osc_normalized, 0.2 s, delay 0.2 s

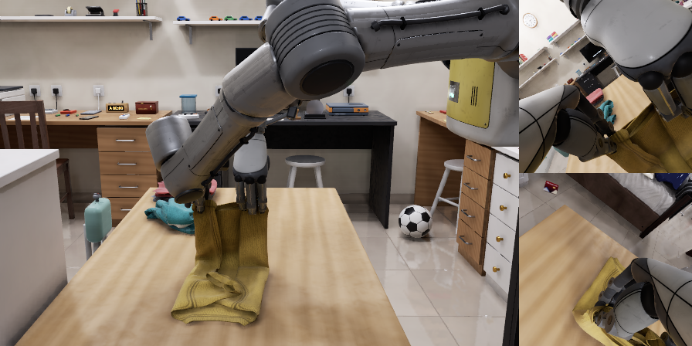R 533 -2 910, -1 -32 -95, 4 95 -32, 0, tips 18 44 133, 25 59 135, 7 61 135, -11 55 131. L 652 -9 910, -1 -32 -95, 4 95 -32, 0, tips 17 -43 135, 26 -56 136, 6 -53 136, -11 -52 132. Base. Camera 514 1005 1222, 1 -97 -24, -100 -2 0

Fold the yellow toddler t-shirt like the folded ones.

[0.002, 0.122, -0.013, -0.045, 0.001, -0.001, 0.99, 0.000, 0.000, 0.000, 0.000, 0.000, 0.000, 0.000, 0.000, 0.000, 0.000, 0.000, 0.000, 0.011, 0.119, -0.013, -0.051, -0.002, 0.001, 1.00, 0.000, 0.000, 0.000, 0.000, 0.000, 0.000, 0.000, 0.000, 0.000, 0.000, 0.000, 0.000, 0.000, 0.000, 0.000]
